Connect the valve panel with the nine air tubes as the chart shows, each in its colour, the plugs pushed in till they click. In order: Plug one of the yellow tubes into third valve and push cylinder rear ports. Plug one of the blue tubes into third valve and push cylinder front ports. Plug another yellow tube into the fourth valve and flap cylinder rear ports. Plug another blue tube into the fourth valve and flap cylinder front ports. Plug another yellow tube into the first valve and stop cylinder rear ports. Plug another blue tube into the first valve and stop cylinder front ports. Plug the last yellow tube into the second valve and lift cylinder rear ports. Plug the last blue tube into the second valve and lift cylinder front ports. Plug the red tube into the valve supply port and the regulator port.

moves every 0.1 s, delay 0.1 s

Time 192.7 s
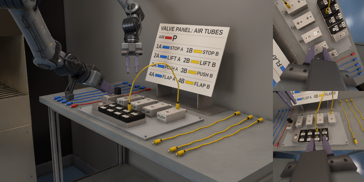C515 R472582553556556561574500432028e427495454 L492581624502594466400500495028e465480710

B458549495
B457550495
B457550495
B457549495
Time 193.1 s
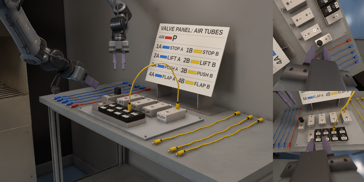C515 R454582575557556560573500431028e409495476 L476581646501594466400500497028e450480732

B459547496
B463543496
B467539496
B472533497
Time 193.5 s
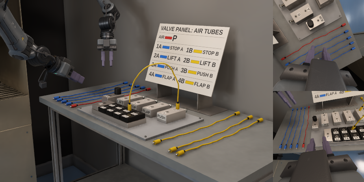C515 R438582597558556559572500430028e391495499 L460581668500594466400500498028e435480754

B477526498
B484519498
B490511498
hold
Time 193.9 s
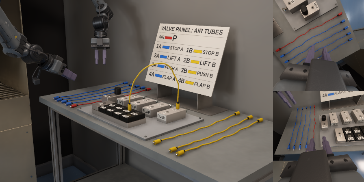C515 R428582610558556559571500430028e381495512 L451581680500594466400500499028e427480767

hold
hold
hold
hold
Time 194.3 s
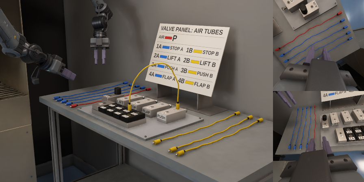C515 R428582611559556559571500429028e380495513 L451581681500594466400500499028e427480768

hold
R499502504497500503500 L506504503503504500500
R498505508494501506500 L513508506506508500500
R498508512492501508500 L520512508509511499500
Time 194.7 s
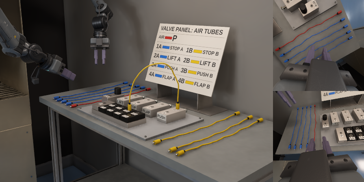C515 R427583611557558558571500430028e380495513 L451582681499595468400500502028e427481767

R496510514490501510500 L523514510511513499500
R496510515489502511500 L524515510512514498500
R496511515489502512500 L524515511513515497500
R495511516489501512500 L523516512512515497500
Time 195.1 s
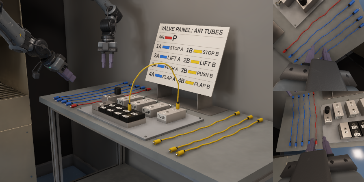C515 R426587617550573547569499428028e380500518 L461587685497598483402500520028e435487760

R496511515489501512500 L524516511512514496500
R496511515489501512500 L523516512512514495500
R496511514489501512500 L523515511511514495500
R496511514489501512500 L522514511512514494500
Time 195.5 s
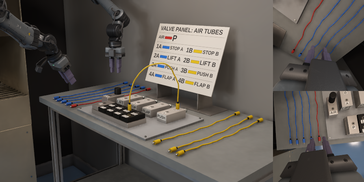C515 R424592624536587533568500427028e381508528 L471595690501600501409500542028e443492752

R496511513490501512500 L522513511513513492500
R496511512490501511500 L520512510513511491500
R497511511489501511500 L519510509513509491500
R498511510489501512500 L517508509513508490500
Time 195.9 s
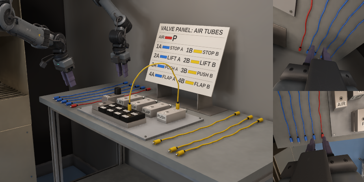C515 R422597630520596518567500426028e383515540 L481600695513597519419500559028e447495746

R499511508490501512500 L517506507513507488500
R499511507490501512500 L516506507513507488500
R499511507489501513500 L515506507513506488500
R500511507489501513500 L515506508513506487500
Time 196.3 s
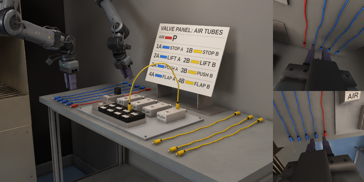C515 R422602633503600502566500425028e383520555 L488604699531588535426499568028e451496740

R499511507490500512500 L515506507512506487500
R499511505490500512500 L516506507512506486500
R499511505490501512500 L515505507512505487500
R500509505491501510500 L512504506509504489500
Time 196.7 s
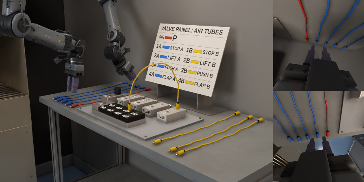C515 R421607636484598486565500424028e386522571 L495607702551572547433500574028e459497731

R500505504494500507500 L509503504506503492500
R500502502497500504500 L505501502503502496500
R499501500499500501500
hold
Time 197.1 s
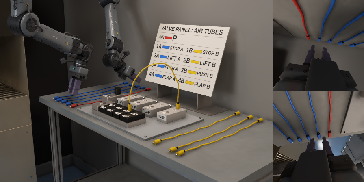C515 R421609638472593477565500424028e390522581 L499608704561560551436500577028e461498723

hold
R497509497 L507510506
R494519495 L513519512
R492522494 L513522512
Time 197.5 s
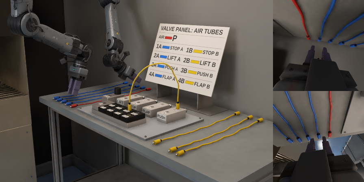C515 R420611637473593477565500424028e390522581 L501609705562560551436500577028e461499722

R493520496 L511521510
R495516497 L508516507
R498511498 L505510504500501500500
R500505499 L503505502
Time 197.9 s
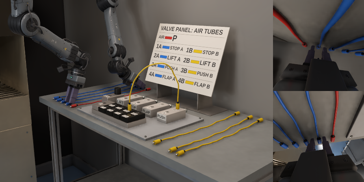C515 R417620635473593477565500424028e390522583 L506618710561560551436500577028e459502716

hold
hold
R500501499500500500472 L500501501500500500472
hold
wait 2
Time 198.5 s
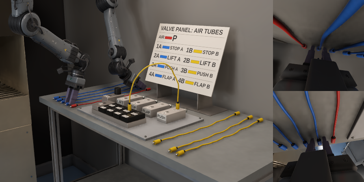C515 R417621635473593477565500424028e390522583 L506619710562560551437500578028e459503715

hold
R499501500
hold
hold
hold
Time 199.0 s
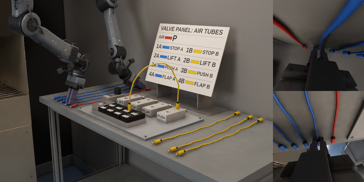C515 R418621635473593477565500424013e390522583 L506619710562560551437500578014e459503715

hold
R499493499503500497500 L498494499497500504500
R498485498506500493500 L495486496494499508500
R497478496509500490500 L492478493492498511500
R497474494510499488500 L489475490490498512500
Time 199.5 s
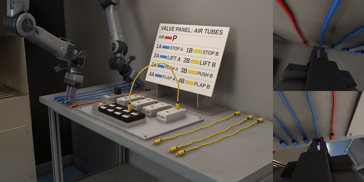C515 R417616635480596483565500424013e387522578 L504615709557568547436499577013e461499721

R496475492511499487500 L486476487488496513500e499481534
R497478492511498488500 L483479486488495513500
R497480491510498489500 L482482484489493512500
R497482490510498489500 L480485484489492512500
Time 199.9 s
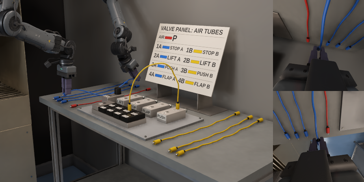C515 R416606631498600498567500425013e381520558 L498605703540584537432500573013e461491736

R497484489510497489500 L479487483489492511500
R497484489510497489500 L479487484489492511500
R498484490510497489500 L478487484488492510500
R499486490510497490500 L479487485488491510500
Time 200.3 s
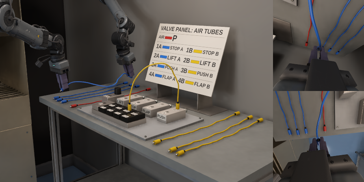C515 R414598626514598514569500428013e381515541 L489599696521594525423500564013e456492741

R501487491510498490500e503486473 L479487485488491510500
R504487492510498490500 L479487485488491509500
R507488494509497491500 L478487485488490508500
R508489495509497492500 L478487485487489507500
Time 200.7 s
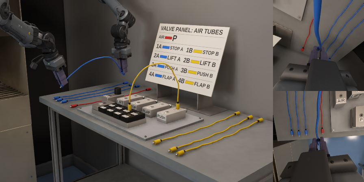C515 R416592623527592529572500431013e382508528 L479593689506599509415500553013e452491746

R510490496509498492500 L478487485487490507500
R511490496509498491500 L479488486487490507500
R512490496509498491500 L478488486487489506500
R512491495509497492500 L478488486487489505500
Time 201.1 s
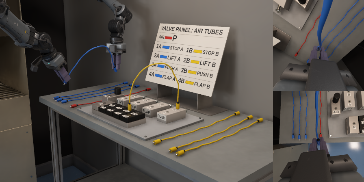C515 R420588621537583541575500433013e383503521 L470587683495599490408500538013e447489752

R511491495510497492500 L478488486486489504500
R511491495510498492500 L479488486486490504500
R508493496507498494500 L482490489489492503500
R507495497505499496500 L487493492492494502500
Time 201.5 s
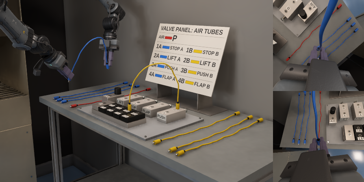C515 R425584619544571554577500436013e384498515 L460582677492595470403500523013e439485760

R504497499 L494497496496496501500
R501499500501500499500
hold
L500500501
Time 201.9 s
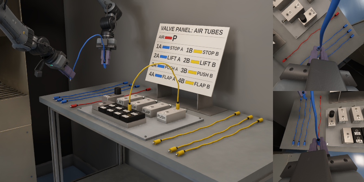C515 R426583618546568557577500437013e384497514 L458581675493593464402500519013e436484762

hold
B501499500
B505494501
B512486502
B521476503
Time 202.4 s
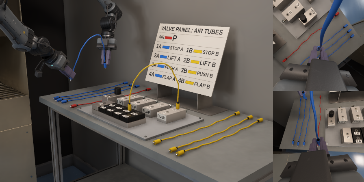C515 R427583617546568557578500437013e385497513 L459581674493593465402499518013e436483761

B529466504
B535459505
B538455505
B540453505
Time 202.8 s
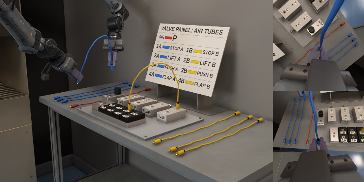C515 R439583600545568557578500438013e397497498 L470581658493593464401500517013e445483747

B540454506
B537457505
B532463504
B526470504
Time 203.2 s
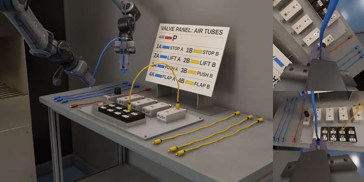C515 R455583580544568558579500439013e415497476 L485581638494593464401500516013e459484726

B519479503
B510489502
hold
L498500502
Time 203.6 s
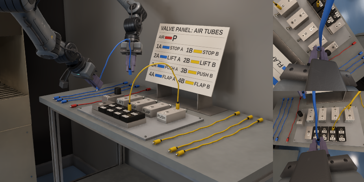C515 R462583571544568558580500440013e424497466 L491581630494593464401500515013e466484716

hold
hold
hold
hold
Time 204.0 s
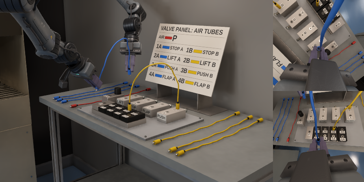C515 R461583572544568558580500440013e423497466 L490581630494593464401500515013e465484716

hold
hold
hold
R503501498502501499500 L506502491498495500500
R507503495503502497500 L513504480497490500500
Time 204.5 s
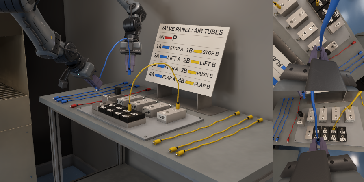C515 R461583572544568558580500440013e423497466 L490581630494593464401500515013e465484716

R510505492504504496500 L518505471496486500500
R512505492506505496500 L521506465494483500500
R513505492506505495500 L523507463494482499500
R513506491506504494500 L524508462494482499500
